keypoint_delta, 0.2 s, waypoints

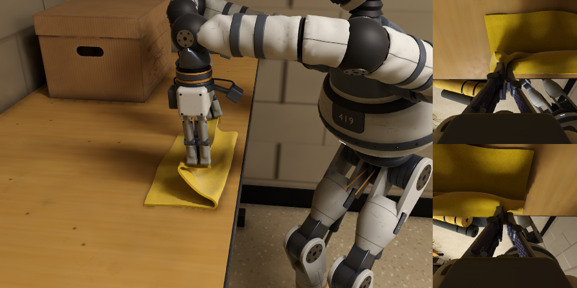R -9 395 938, 27 96 -3, 13 0 99, 6. L -32 395 717, 4 100 0, 13 -1 99, 4. Camera 494, 0 46 89, 100 0 0

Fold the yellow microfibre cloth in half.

R493507501504498503502498494 L494505501501501494502501503
